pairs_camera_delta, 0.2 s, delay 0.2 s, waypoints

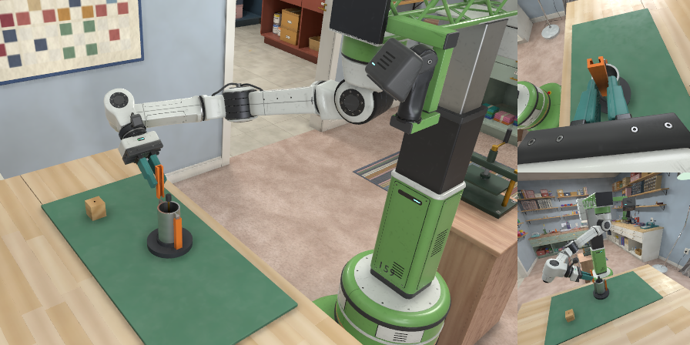R -252 19 1232, 48 85 -22, -77 29 -57, 16. Base. Camera 840, 7 -86 -51

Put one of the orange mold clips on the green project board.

position x=-2 y=+0 z=-7 rotation rx=-2.6 ry=-0.9 rz=+4.2 grip=-15 | base forward=+0 left=+1 turn_left=+0.0
